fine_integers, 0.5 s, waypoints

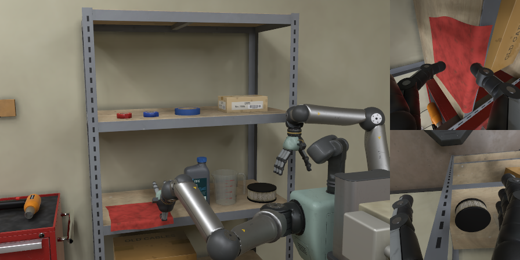R 302 36 190, 0 0 -100, 0 100 0, 126, tips 0 -75 145, 23 74 147, 0 74 147, -23 74 147. L 366 606 58, 84 1 -55, -55 5 -83, 37, tips 0 33 145, 23 -102 130, 0 -22 145, -23 -101 131. Camera -1202 902 623, 95 -27 -15, -27 -96 -1
30225,3597,18953,-21,-31394,26,12610,0,-7530,14509,2303,7362,14674,0,7362,14674,-2303,7362,14674,36606,60594,5811,-15820,16455,-8379,3658,0,3273,14482,2303,-10200,12979,0,-2155,14538,-2303,-10099,13071

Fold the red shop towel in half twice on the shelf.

30266,3561,18915,-22,-31402,16,12610,0,-7528,14510,2303,7360,14675,0,7360,14675,-2303,7360,14675,36722,59820,1055,-15901,16289,-8997,4028,0,2973,14482,2303,-10300,12879,0,-2806,14659,-2303,-10241,12932
